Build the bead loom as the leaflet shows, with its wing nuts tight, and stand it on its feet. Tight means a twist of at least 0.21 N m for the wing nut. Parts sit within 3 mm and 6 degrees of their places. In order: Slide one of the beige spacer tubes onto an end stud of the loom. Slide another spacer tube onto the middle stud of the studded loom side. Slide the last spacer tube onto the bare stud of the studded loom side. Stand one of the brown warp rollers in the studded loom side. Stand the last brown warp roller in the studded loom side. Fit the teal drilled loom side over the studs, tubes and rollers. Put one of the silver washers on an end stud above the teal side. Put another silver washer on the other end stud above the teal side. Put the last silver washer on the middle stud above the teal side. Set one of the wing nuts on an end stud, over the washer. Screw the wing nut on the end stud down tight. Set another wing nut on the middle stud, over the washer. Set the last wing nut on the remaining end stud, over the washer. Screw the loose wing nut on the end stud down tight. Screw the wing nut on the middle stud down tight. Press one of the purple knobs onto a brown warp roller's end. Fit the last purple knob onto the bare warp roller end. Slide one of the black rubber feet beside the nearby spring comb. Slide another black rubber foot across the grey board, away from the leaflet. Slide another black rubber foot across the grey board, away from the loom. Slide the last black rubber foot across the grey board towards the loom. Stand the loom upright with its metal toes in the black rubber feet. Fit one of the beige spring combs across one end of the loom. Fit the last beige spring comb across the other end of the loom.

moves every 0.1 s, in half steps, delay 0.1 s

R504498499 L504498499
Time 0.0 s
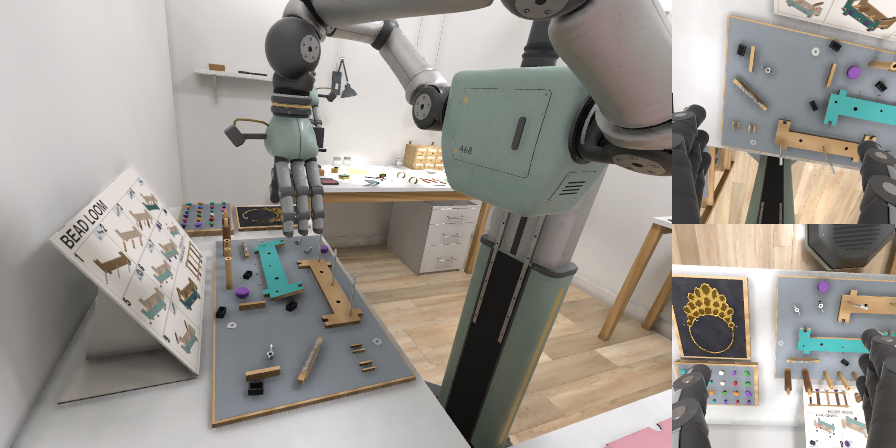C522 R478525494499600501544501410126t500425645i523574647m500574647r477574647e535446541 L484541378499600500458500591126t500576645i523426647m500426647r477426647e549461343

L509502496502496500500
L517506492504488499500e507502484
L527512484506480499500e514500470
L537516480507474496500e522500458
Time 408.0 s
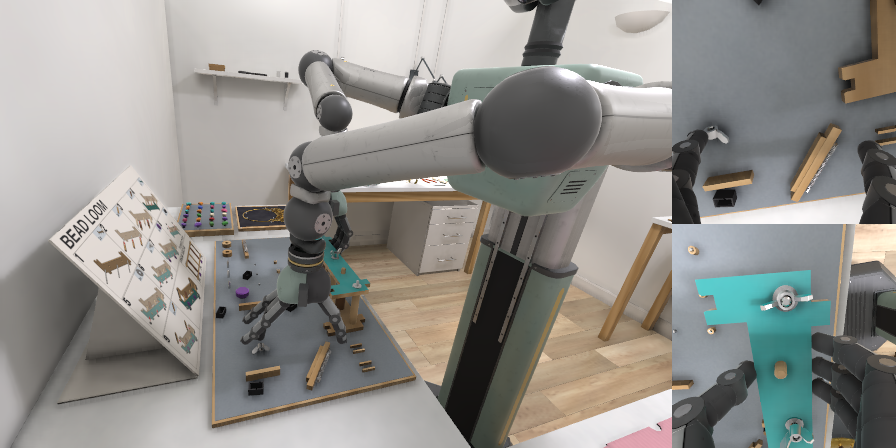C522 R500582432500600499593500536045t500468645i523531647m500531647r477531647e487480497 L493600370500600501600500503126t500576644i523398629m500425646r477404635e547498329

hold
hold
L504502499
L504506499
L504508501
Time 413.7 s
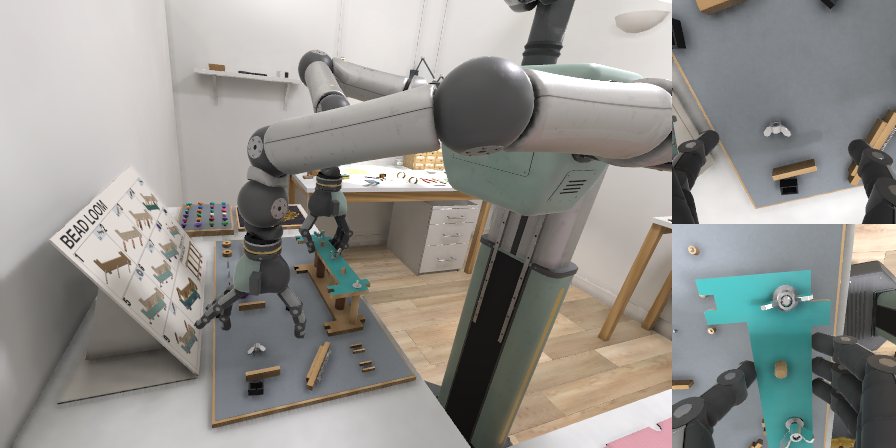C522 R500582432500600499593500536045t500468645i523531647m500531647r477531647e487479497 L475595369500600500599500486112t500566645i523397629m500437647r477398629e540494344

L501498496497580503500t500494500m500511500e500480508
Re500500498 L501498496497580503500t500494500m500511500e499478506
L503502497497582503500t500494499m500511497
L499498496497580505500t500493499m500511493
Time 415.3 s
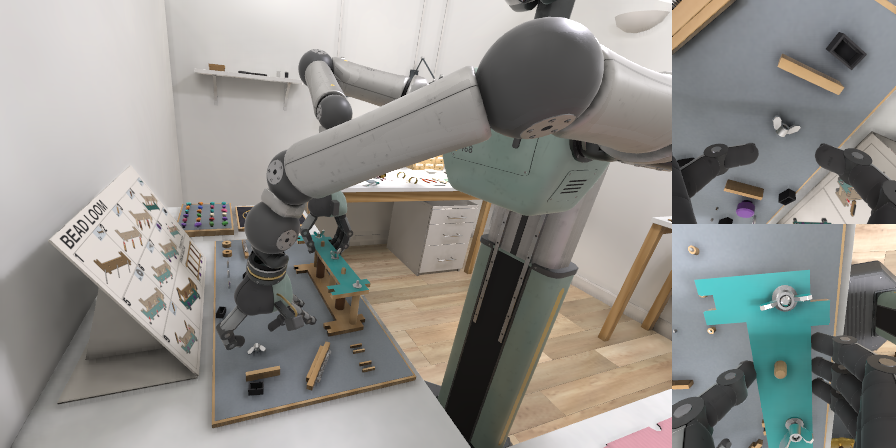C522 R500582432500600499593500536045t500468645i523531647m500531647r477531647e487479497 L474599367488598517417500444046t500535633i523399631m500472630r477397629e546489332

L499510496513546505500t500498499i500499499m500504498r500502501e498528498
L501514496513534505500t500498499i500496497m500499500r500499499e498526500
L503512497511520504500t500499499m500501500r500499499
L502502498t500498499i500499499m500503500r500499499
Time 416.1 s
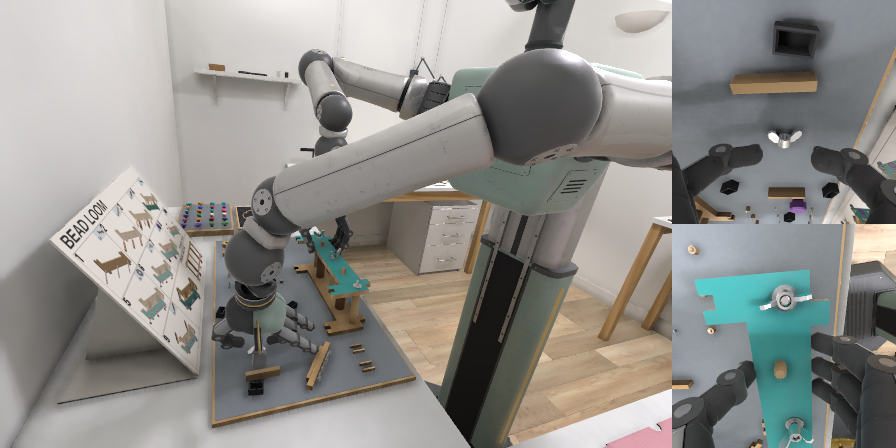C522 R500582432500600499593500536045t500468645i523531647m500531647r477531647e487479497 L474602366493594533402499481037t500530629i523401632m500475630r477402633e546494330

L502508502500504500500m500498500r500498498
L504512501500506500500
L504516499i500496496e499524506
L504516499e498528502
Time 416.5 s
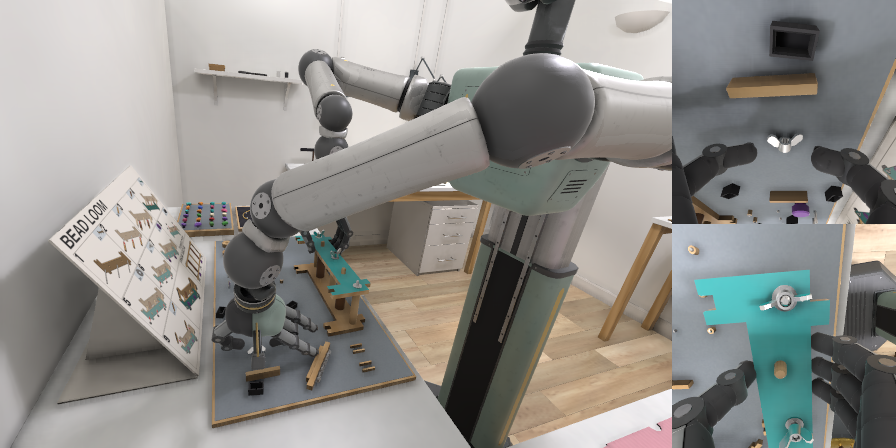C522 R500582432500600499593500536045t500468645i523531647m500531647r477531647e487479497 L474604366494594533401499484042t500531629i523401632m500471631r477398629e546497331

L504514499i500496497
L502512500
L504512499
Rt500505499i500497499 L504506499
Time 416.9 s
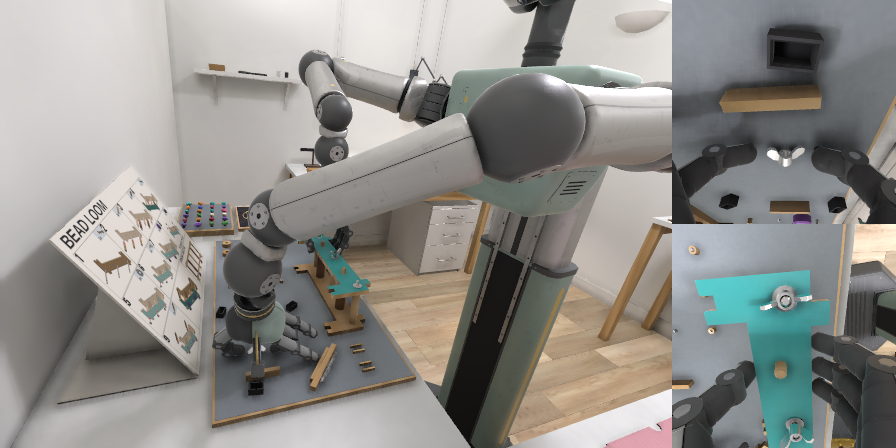C522 R500582432500600499593500536048t500466645i523531647m500532647r477532647e487479497 L474607366495594533401500484042t500531629i523396628m500471631r477398629e545499332

Rt500508498i500495499m500495499r500495499 Li500502501
Rt500504499i500498499m500498499r500498499 Li500503502
Rt500507498i500496499m500496499r500496499 Li500503503
Rt500510498i500495499m500495499r500495499 Lt500499500i500501501
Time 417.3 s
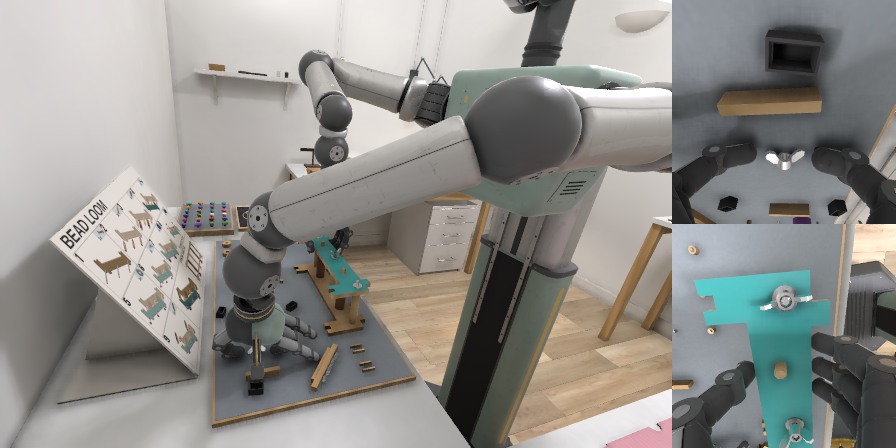C522 R500582432500600499593500537047t500466645i523531646m500531646r477531647e487479497 L474608366495594533401500484043t500531629i523395627m500471631r477398629e545500332

L504502501
Li500504504
L505502503i500503503
Li500504504
Li500505504
Li500505504
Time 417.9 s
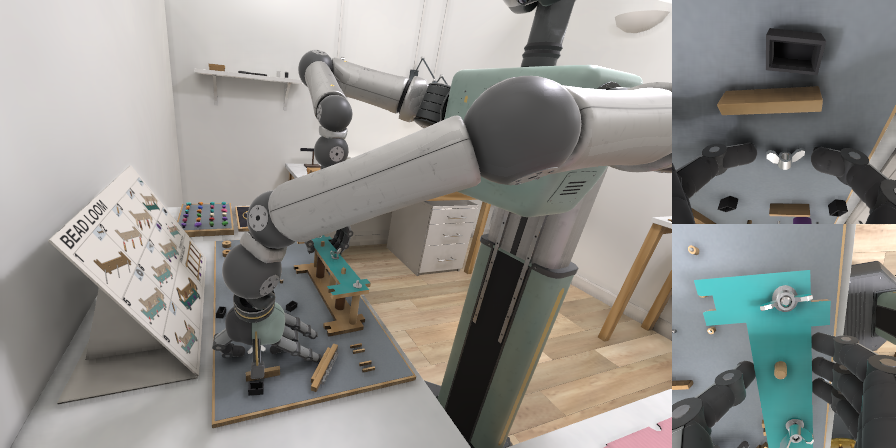C522 R500582432500600499593500537047t500466645i523531646m500531646r477531647e487479497 L474608366495594533401501484042t500531629i523396628m500471631r477398629e545499333

Li500506505
Lt500496500i500501501m500503500
Lt500493500m500507500
Lt500490500i500499500m500510500
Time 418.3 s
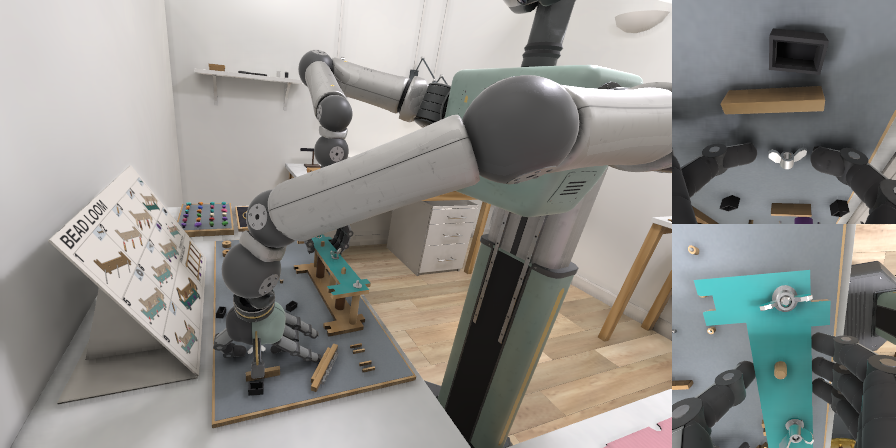C522 R500582432500600499593500537047t500466645i523531646m500531646r477531647e487479497 L475608367496594533401501484041t500530629i523398630m500471631r477398629e545499333

Lt500499499m500501499
Lt500498498i500503503m500503498r500503503
Lt500498498i500506505m500504498r500506505
Lt500498499r500506505
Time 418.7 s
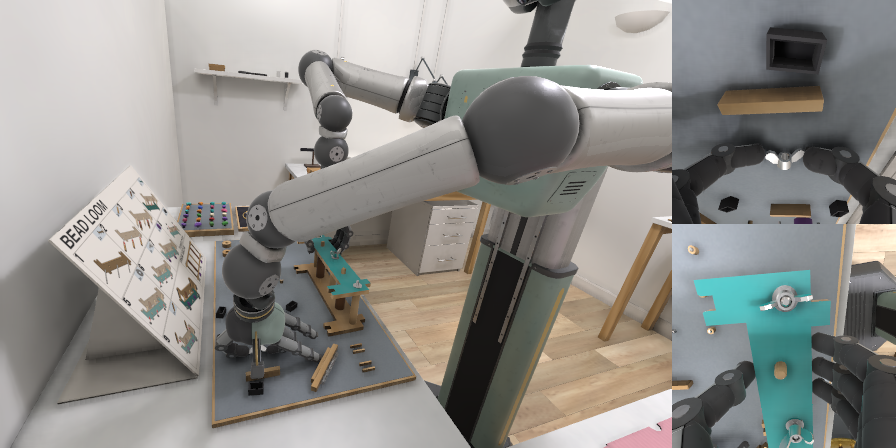C522 R500582432500600499593500537047t500467645i523531646m500531647r477531647e487479497 L474608367495594533401501484029t500524628i523395627m500478629r477399630e545500333

Lt500498499r500506505
Lt500497499i500506505m500504499r500506505
Lr500507505
Lr500507505
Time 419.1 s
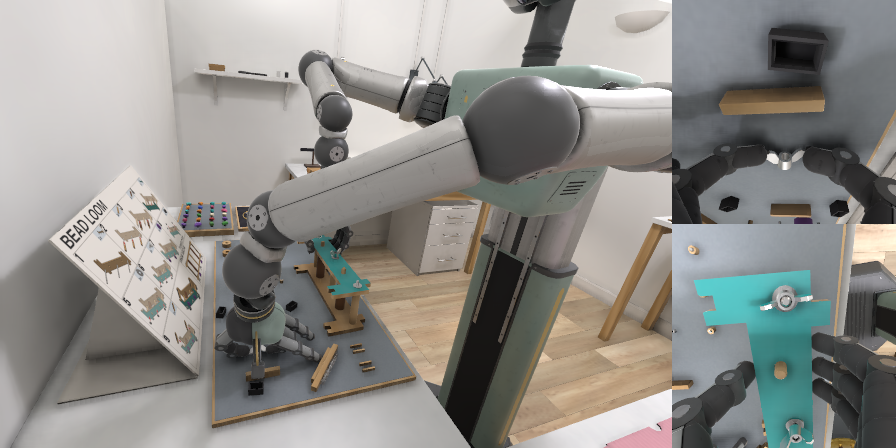C522 R500582432500600499593500537047t500467645i523531646m500531647r477531647e487479497 L474608367496594533401501484027t500524628i523396628m500479629r477405635e545499333

hold
Lt500496499m500504499r500504502
Lr500502501
Lr500502501
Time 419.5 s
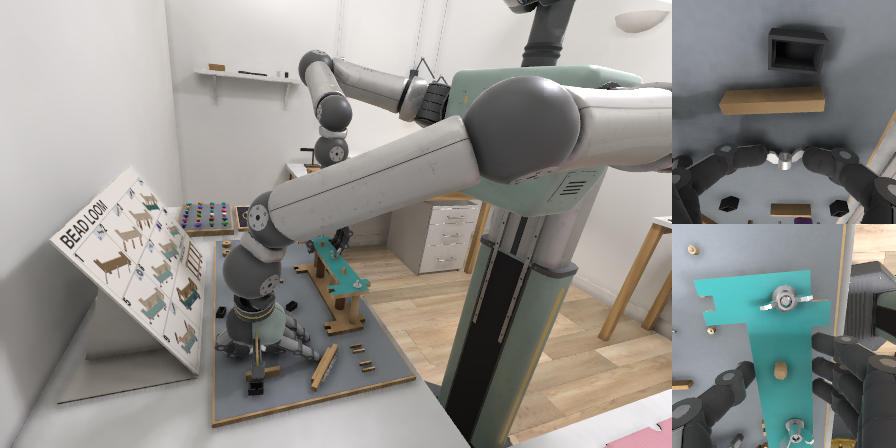C522 R500582432500600499593500537047t500467645i523531646m500531647r477531647e487479497 L474608367495594533401501484027t500524629i523396628m500479629r477413641e545499333

Lr500503502
L502500502
L502498502r500502501
L502496502i500506505
L500494500m500505499
L500492500i500506505r500501500
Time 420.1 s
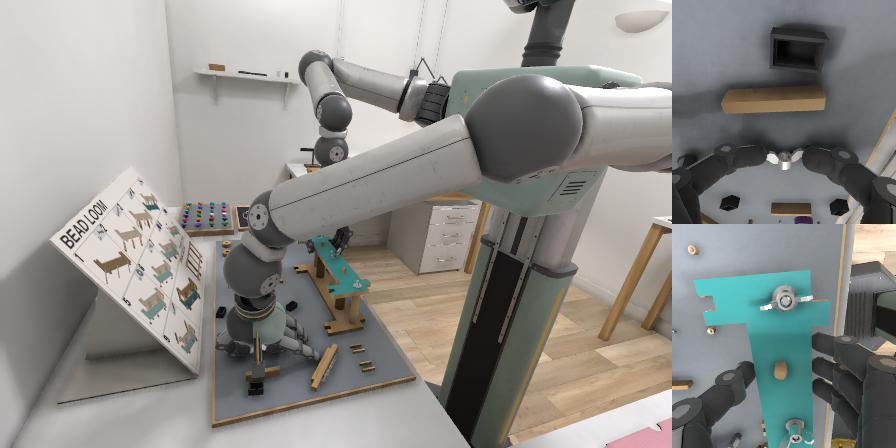C522 R500582432500600499593500537047t500467645i523531646m500531647r477531647e487479497 L474607367495594533401500484027t500523629i523398629m500479629r477416642e545499332

L500490502i500506505
L502490502i500506505r500502501
L502490498i500506505
L503490497t500497499i500506505m500503500r500499500
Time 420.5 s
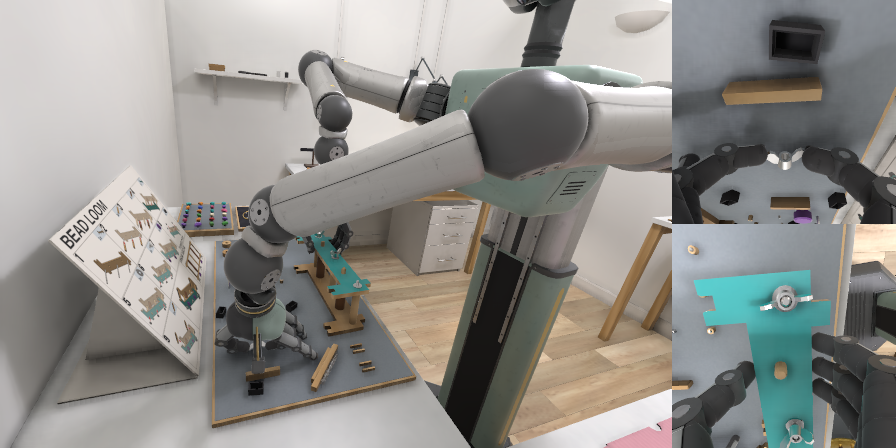C522 R500582432500600499593500537047t500467645i523531646m500531647r477531647e487479497 L474605367494594533401500484026t500524629i523404634m500479630r477418643e546498331

Li500507505r500496498
Ri500496500m500496500r500495500 Lr500494497
Rt500508499r500494500 Lt500498500i500490492m500500501r500481486
Rt500510498m500494499r500494499 Lt500499500i500489492m500501500r500484488
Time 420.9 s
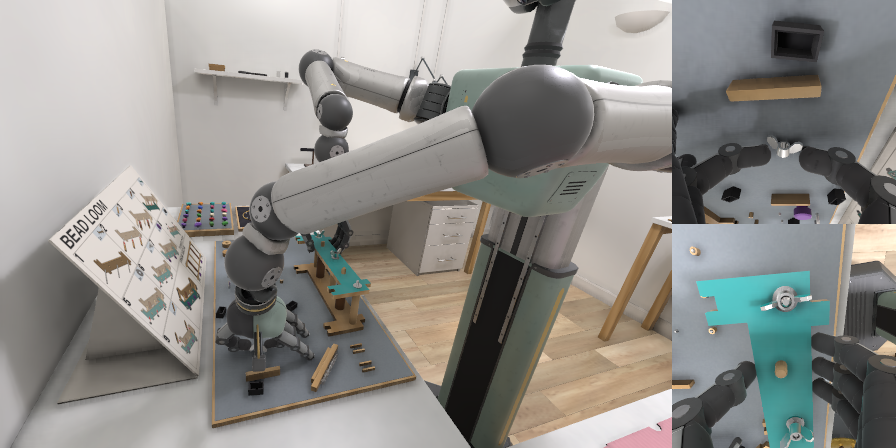C522 R500582433500600499593500536047t500467645i523531647m500532647r477532647e487479497 L474605367494594533401499484021t500521628i523407637m500482630r477410639e546497331

Ri500494499r500494499 Lt500498499i500495496m500505498r500492494
Rt500505499i500497499m500497499r500497499 Lt500498499i500504503m500505498r500506504
Rt500503500i500498500m500498500r500498500 L500498502496506501500t500500501i500498498m500499501r500497498
Rt500502500i500499500r500498500 L500500502490514500500t500500501i500492493r500495496
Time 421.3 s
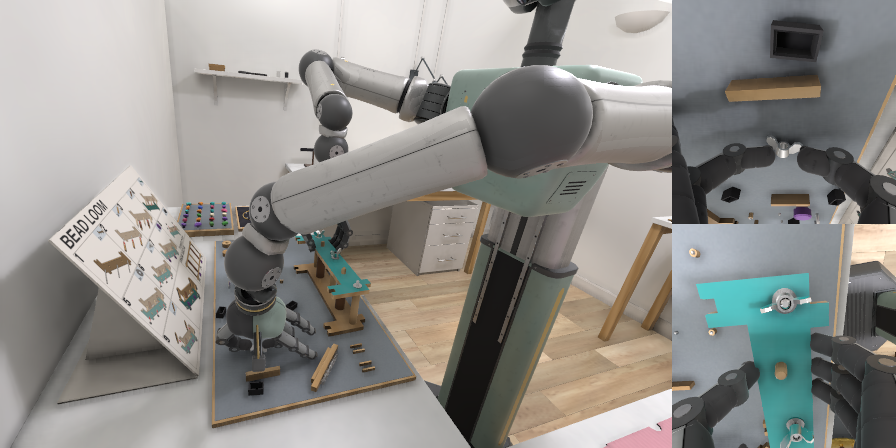C522 R500582433500600499593500536042t500470644i523529646m500530646r477530646e487479497 L474605367494594533401499484016t500519628i523405636m500486628r477404634e546497331

Rt500506500 L500502502t500500501
Rt500507499i500496499m500496499r500496499 L500504502496504499500i500496496
Rt500506500i500497500m500497500 L504504499i500498498
Rt500504500m500498500r500497500 L504504499r500498498
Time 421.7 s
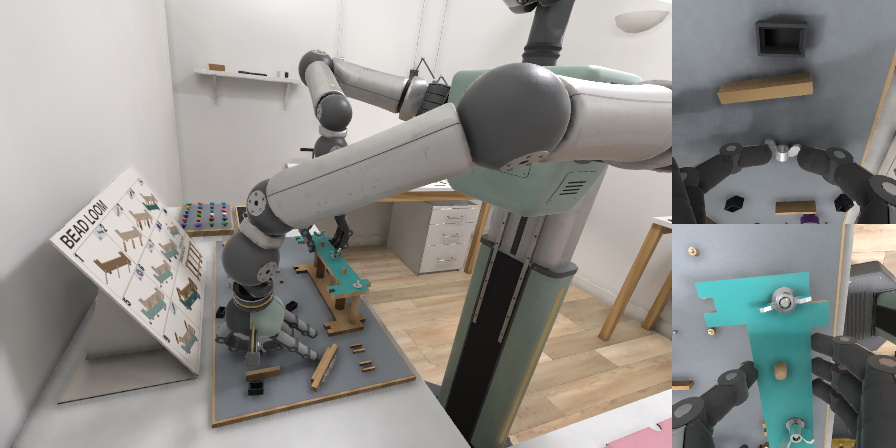C522 R500582433500600499593500536042t500470645i523530646m500530646r477530646e487479497 L474606367497596528400499491019t500520629i523400631m500483630r477399631e544497335

Rt500502499i500499500r500498500
Rt500502499 L502502500i500496497
hold
Rt500509498i500495499m500495499r500495499 Li500498498r500497497
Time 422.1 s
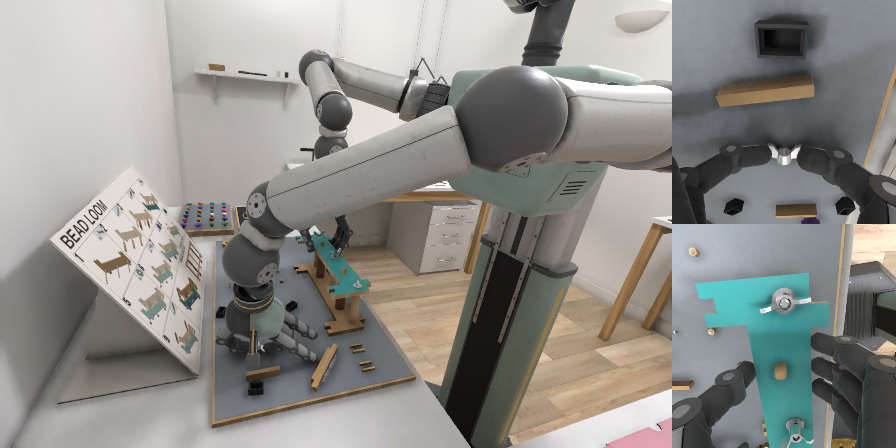C522 R500582433500600499593500536046t500467645i523531646m500531647r477531646e487479497 L474607367497596528400499491019t500519629i523398630m500483630r477399631e544497335

Rt500510498i500495499m500495499r500495499
Ri500495500r500495500
Rt500506500i500496500r500496500
Rt500504500i500497500m500497500r500497500
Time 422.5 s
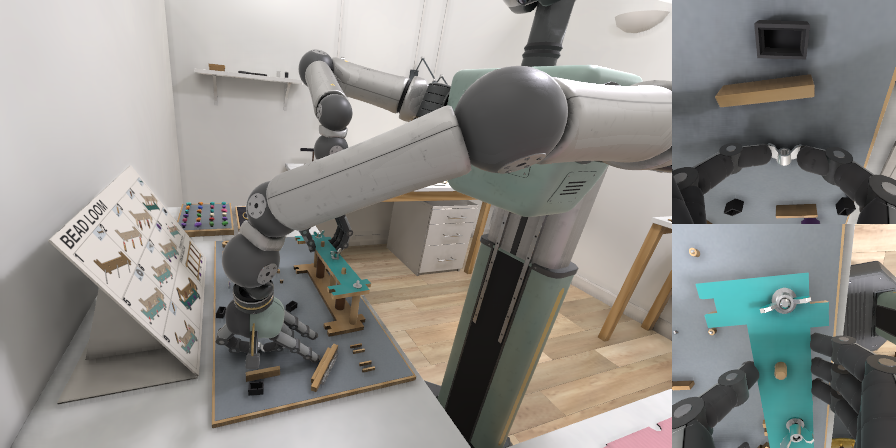C522 R500582433500600499593500536042t500470644i523529646m500529646r477530646e487479497 L474607367497596528400499491019t500519629i523397629m500483630r477399631e544497335

Rt500503500i500498500m500498500
Rt500502500i500499500r500498500
Rt500502500m500499500 L504500499
Rt500502500r500498500 L504502499
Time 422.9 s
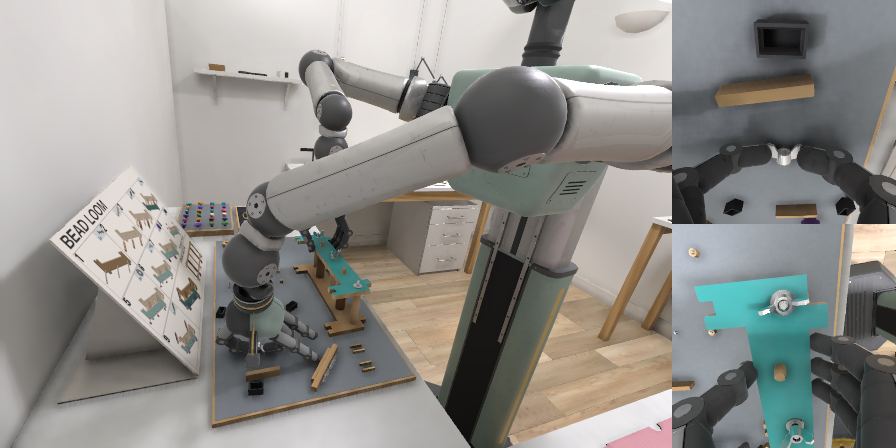C522 R500582433500600499593500536043t500468645i523529647m500530646r477530646e487479497 L474607367497596528400499491019t500519629i523397629m500483630r477399631e544497335

Rt500501500i500499500m500499500r500499500 L502502500
Rt500501500 L502502500
Rt500506499r500497499
Rt500509498i500496499m500496499r500495499
Rt500512498i500495499m500494499r500494499 Lt500501500m500499500
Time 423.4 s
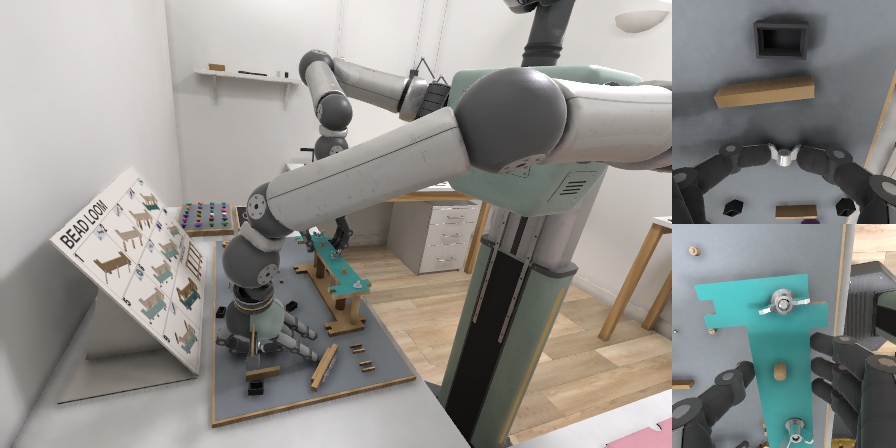C522 R500582433500600499593500537047t500466645i523530647m500531646r477531647e487479497 L474607367497596528400499491019t500519629i523397629m500482630r477399631e544498336

Lt500505500m500495500
Lt500507500m500493500
hold
hold
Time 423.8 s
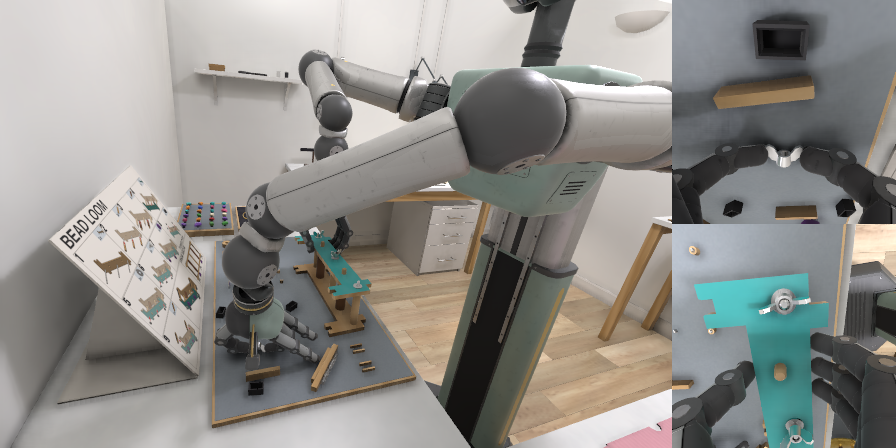C522 R500582432500600499593500537047t500466645i523530647m500531646r477531646e487479497 L474607367497596528400499491029t500524628i523397628m500477630r477399631e543498336

Li500501501m500498501
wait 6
L503502497i500502501
hold
L504504499
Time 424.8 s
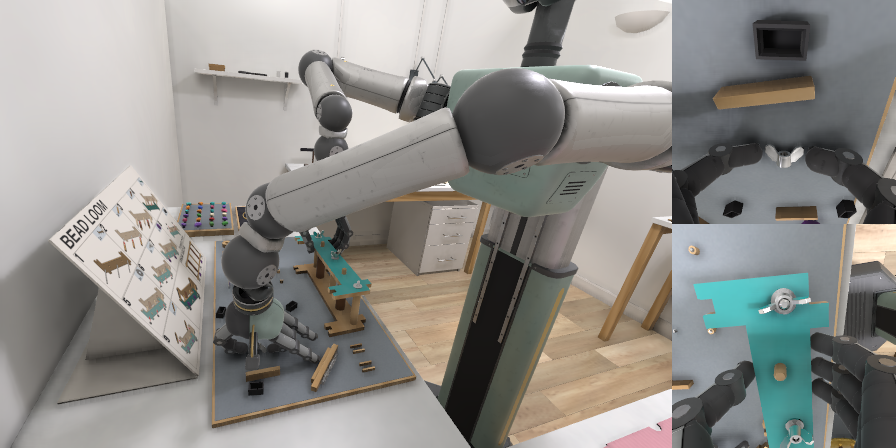C522 R500582432500600499593500537047t500466645i523530647m500531646r477531647e487479497 L474607367497596528400500491033t500526629i523397629m500475631r477399631e543498336

Li500501501
Li500500501
hold
Li500503503
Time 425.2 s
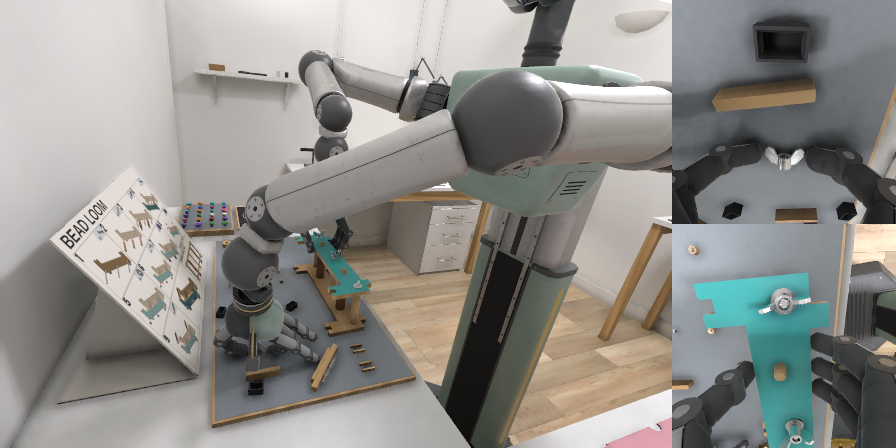C522 R500582432500600499593500537047t500466645i523530647m500531646r477531647e487479497 L474608367497596528400500490033t500526629i523396627m500475631r477399631e543498336

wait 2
L502500502i500504504
hold
L502500502
L502500502i500502502
hold
Li500503503m500501500r500498498
Lt500496500i500502501m500504500
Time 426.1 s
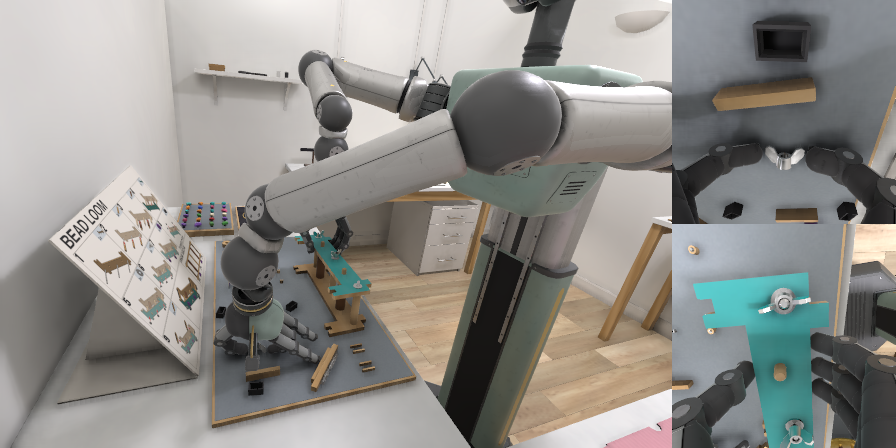C522 R500582432500600499593500537047t500466645i523530647m500531646r477531647e487479497 L474608367498596528400500491033t500526629i523396628m500475631r477399631e543498336

Lt500495500i500501501m500505500
Lm500505500
Lt500497500m500505500
Lt500497500
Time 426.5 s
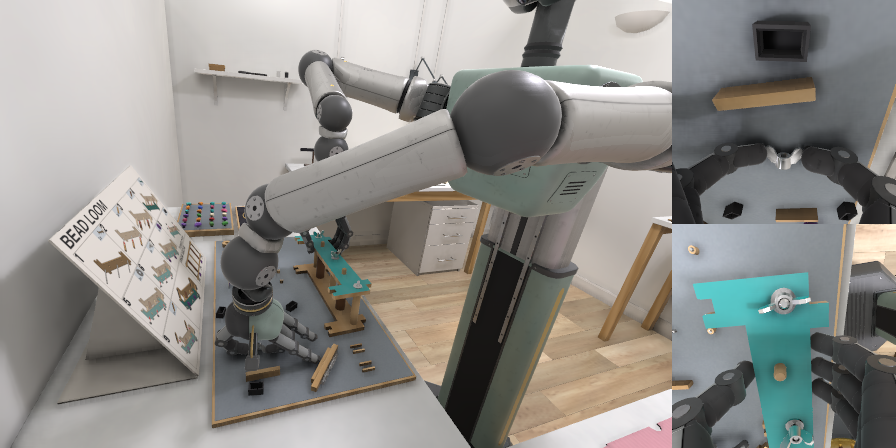C522 R500582432500600499593500537047t500466645i523530647m500531646r477531647e487479497 L474608367498596528400500491026t500523629i523396628m500479631r477400632e543498336

hold
Lt500496500
Lt500500499m500503498
Lt500498498i500503503m500507497r500499499
Lt500496497i500507506m500510495r500503502
Li500508507m500509496r500506505
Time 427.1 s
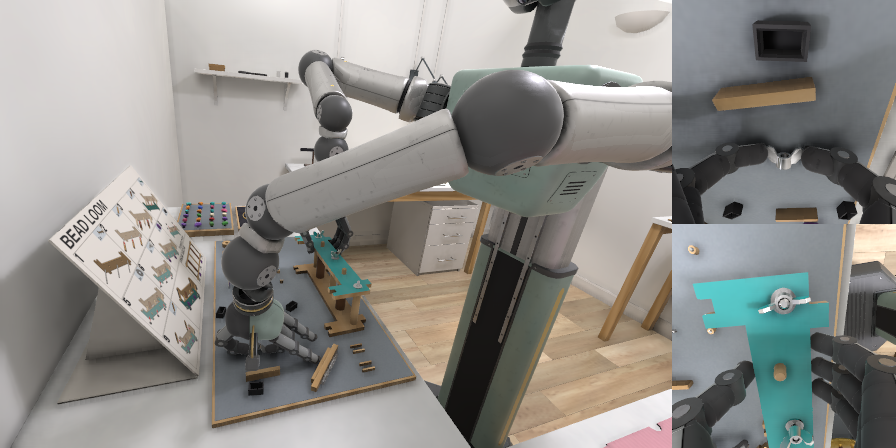C522 R500582432500600499593500537047t500466645i523530647m500531646r477531647e487479497 L474608367497596528400500491025t500523629i523396628m500480631r477402633e543498336

Lt500495498r500506505
L502500502i500507506r500505503
L502498502r500504503
L502496502i500507506r500503502
L500494500r500505503
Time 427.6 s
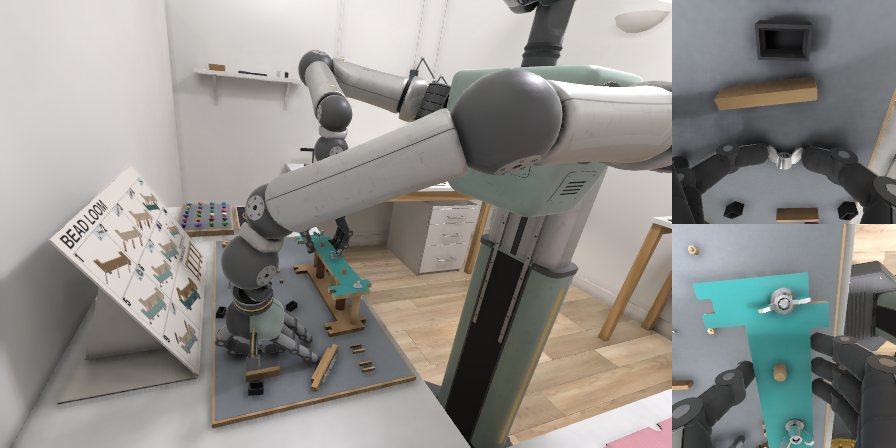C522 R500582432500600499593500537047t500466645i523530647m500531646r477531647e487479497 L474607367498596528400500491025t500523629i523398630m500480631r477409639e543498336

L500490500r500502501
L502488500i500507505r500502501
L502488500i500506505r500503501
Lt500496498i500506505m500507497r500504502
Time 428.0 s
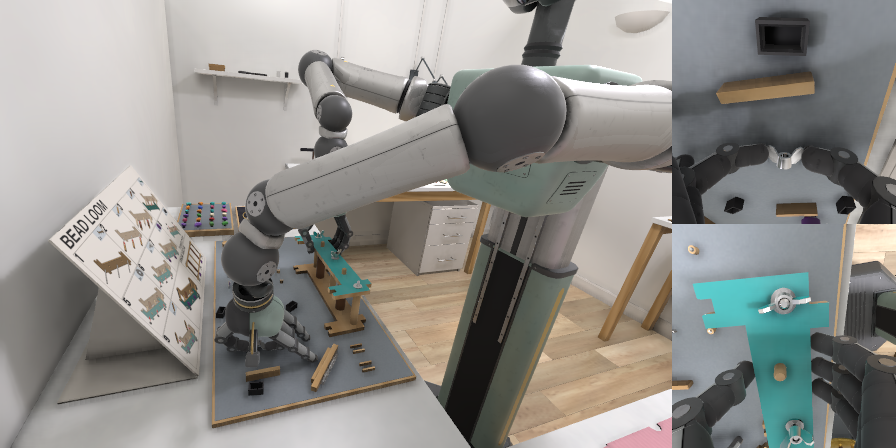C522 R500582432500600499593500537047t500466645i523530647m500531646r477531647e487479497 L474606367497596528400500491025t500523629i523404635m500480631r477413641e544497335

Lt500497499i500507505m500505498r500502501
Rt500506499 L504498501t500498500i500502502m500502500
Rt500509498i500496499m500495499r500495499 Lt500498500m500501500r500498499
Li500501500m500502500r500499499
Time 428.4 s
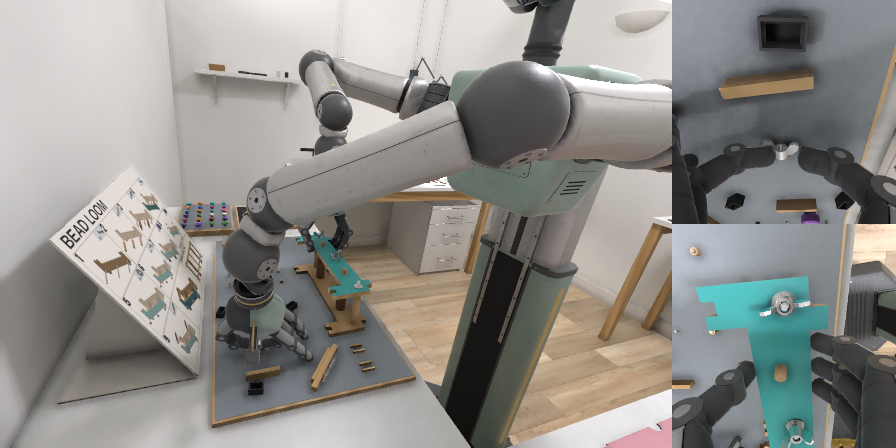C522 R500582433500600499593501537047t500467645i523531647m500531647r477531647e487479497 L474605368497596528400500491017t500520628i523408638m500486629r477416642e544496335

Ri500495499 Lt500500501i500493494m500496502r500488492
Rt500510498r500494499 L502490500500502500500t500504501i500491493m500492502r500487491
Rt500511498m500494499 L503478497498504500500t500507501i500488490m500489502r500487491
Ri500496500 L503468495496510501500t500511501i500494495m500488500r500490492
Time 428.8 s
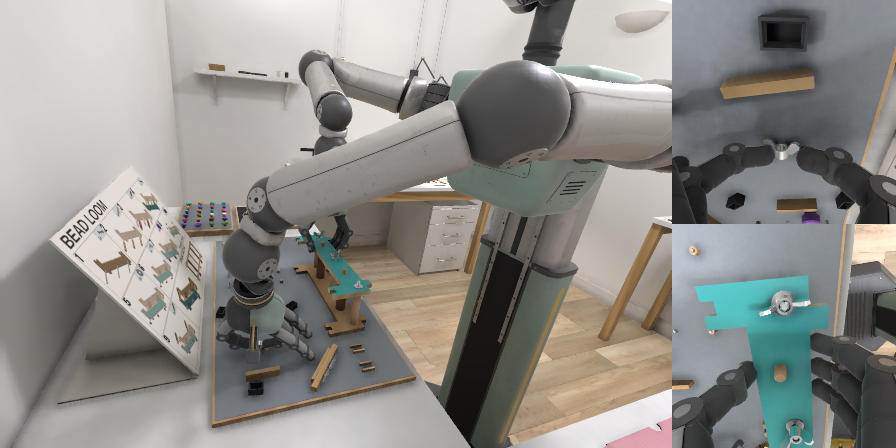C522 R500582433500600499593500537042t500469644i523529646m500529646r477530646e487479497 L474605368497596528400500491019t500520629i523403634m500483630r477407637e544496335

Rt500505499i500497500m500497500 L503464493494516499500t500512501m500488500r500494495e493482514
Rt500503500i500498500r500497500 L502464491490524500500t500512504i500499499m500488504e491484523
Rt500503500m500498500r500498500 L504470489488530501500t500512508m500488509
Rt500502500i500499500m500498500 L504478489486532501500t500511511m500488512e486484530
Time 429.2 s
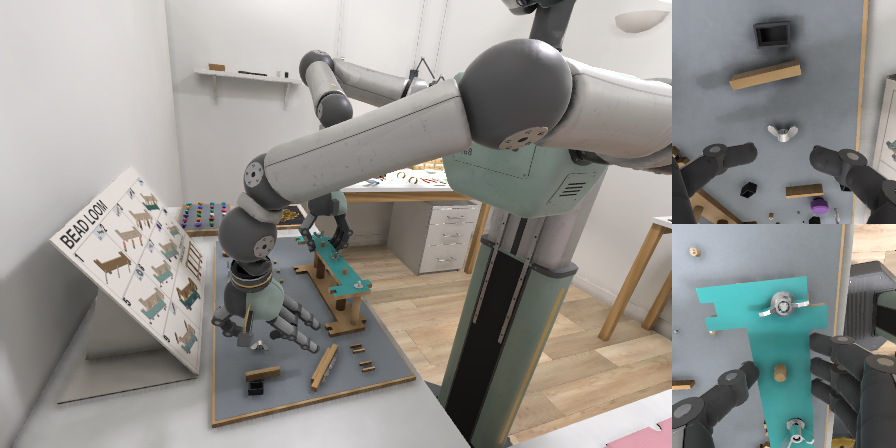C522 R500582433500600499593500536042t500469644i523529646m500529646r477529646e487479497 L474597366500597523400499506048t500533631i523399630m500468633r477398630e543489338

Rr500498500 L506486490484534501500t500511512m500489512e488498527
Rt500502500m500499500 L506492489484534503500t500511508m500490507e491500523
Rt500502500i500499500r500499500 L506496489487534505500t500511505m500490504e494502518
L506496489487534505500t500511502m500490501e495498513
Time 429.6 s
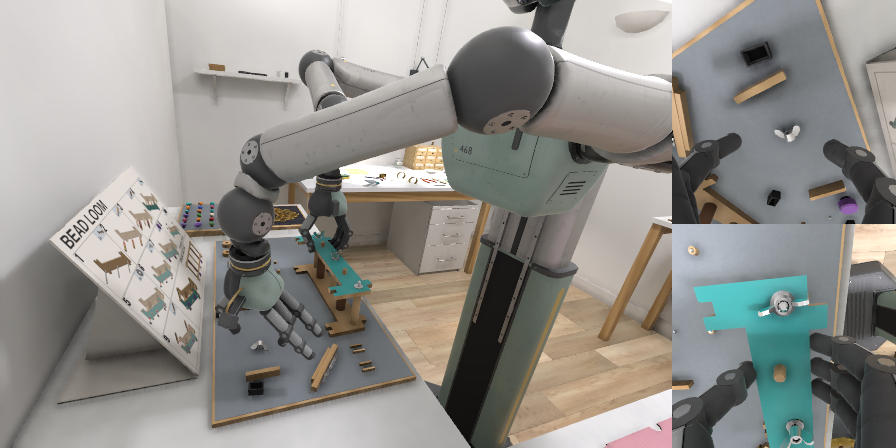C522 R500582432500600499593500536044t500468645i523529647m500530646r477530646e487479497 L475594363503599511405499531077t500547644i523399630m500453646r477398629e541488342

Rm500499500 L508500490485534505500t500513500m500489500e496496511
Rt500504500 L508500490487534507500t500512500m500489500e499498504
Rm500498500r500498500 L508498488491534506500t500512499m500488500e502498498
Rt500504499 L507498486495534503500t500510500m500488500e501502496
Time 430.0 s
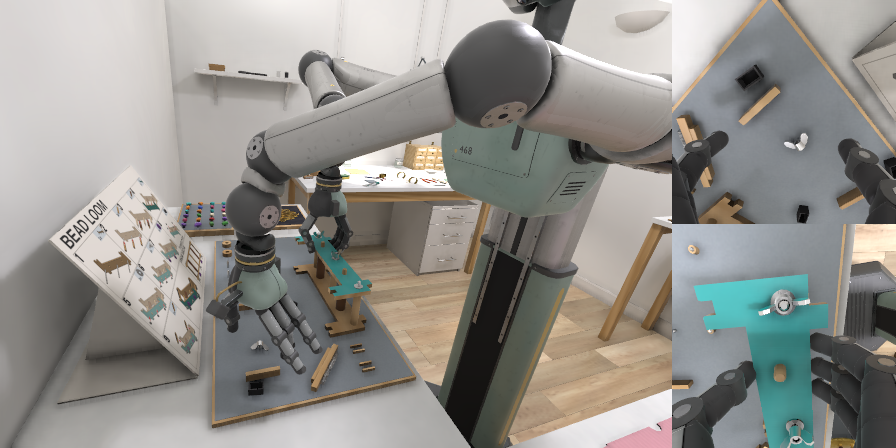C522 R500582432500600499593500537045t500468645i523530647m500530646r477530646e487479497 L475594361501600502415499552101t500560645i523399630m500441647r477398629e541487342

L507498486498534500500t500511500m500489500e501506496
Ri500498500r500497500 L505500487500534500500t500507501m500493500e501506496
Rt500502500r500498500 L505500487500534500500t500506500
L503498487500534500500t500504499m500499500
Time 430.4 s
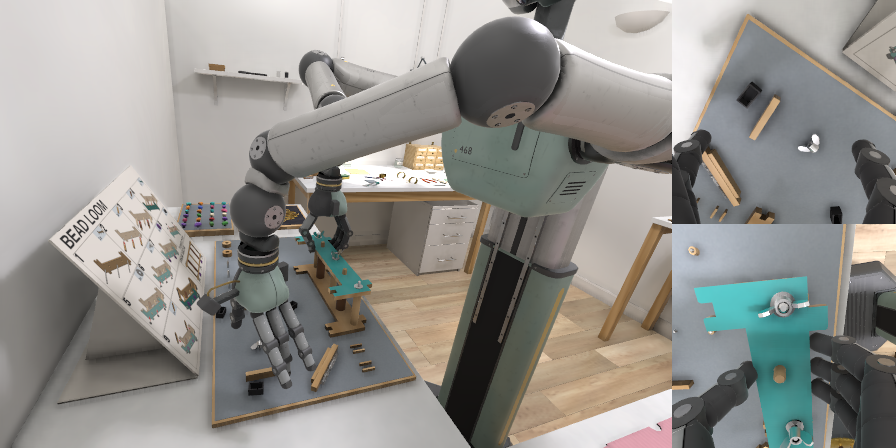C522 R500582433500600499593501537043t500469644i523529647m500530647r477530647e487479497 L476594358500600500431500572126t500572645i523399630m500427647r477398629e542487340

Ri500499500 L506498489500534500500e501504496
Rt500501500 L506500489500534500500e502508491
L505502487500532500500t500501500e501508494
Rt500501500i500500499m500499500r500499500 L505506487500534500500e501512494
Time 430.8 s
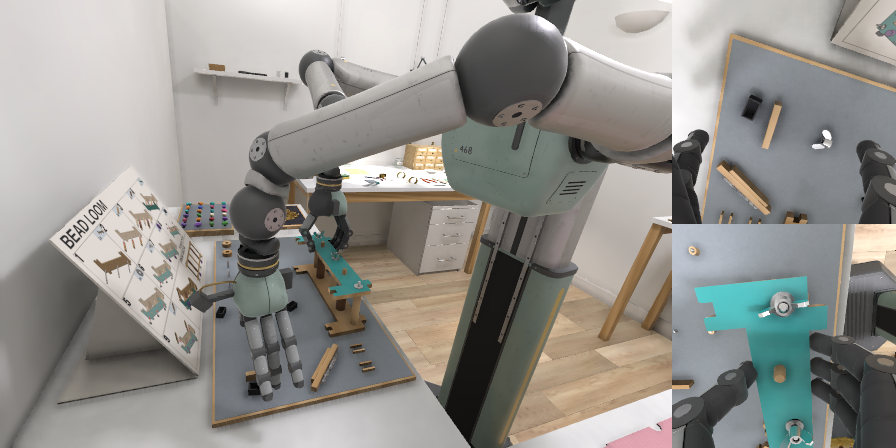C522 R500582433500600499593501537044t500468645i523529647m500530647r477530647e487479497 L477595355499600500455500589126t500575645i523399630m500426647r477398629e543487339

L505510487500534500500e501514496
R502502500500500500500m500499500 L506514489500530500500e500510498
Rt500504500i500499500 L502512491500524500500e497512503
Rt500505499i500498500m500498499r500497499 L503512493500518500500e498516498
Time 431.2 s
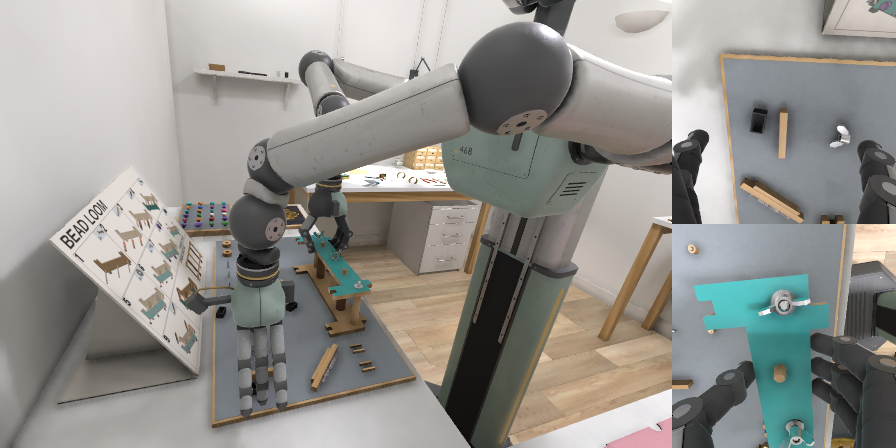C522 R500582432500600499593500537045t500467645i523530646m500530647r477530647e487479497 L477597353500600500477500597126t500576645i523399630m500426647r477398629e543489338

Rt500505499 L505512495500514500500e499518496
L505508497
R503500497t500503500i500498500m500498500 L502502500500502500500
Rt500502500r500498500
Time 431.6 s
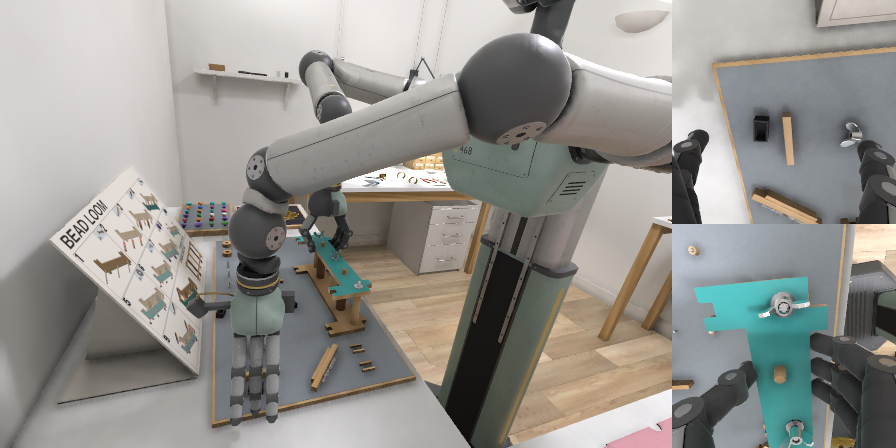C522 R500582433500600499593501537043t500469645i523530646m500530646r477530646e487479498 L478599352500600500485500599126t500576645i523399630m500426647r477398629e543491337

hold
Rt500501500i500499500
Rm500499500r500499500
hold
Rt500501500i500501500m500500501
Rr500499500
L504500499
Rt500502500i500499500m500499500r500499500 L504504499
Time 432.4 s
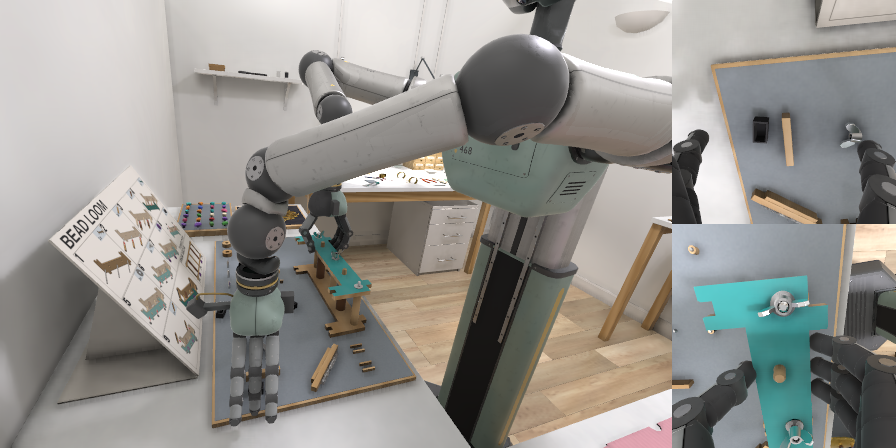C522 R500582432500600499593501537045t500468645i523530646m500530647r477530646e487479498 L477599352500600500485500599126t500576645i523399630m500426647r477398629e543491337

Rt500504499i500498500m500498499 L504508499
Rr500498500 L504510499
L504508499
L503504503
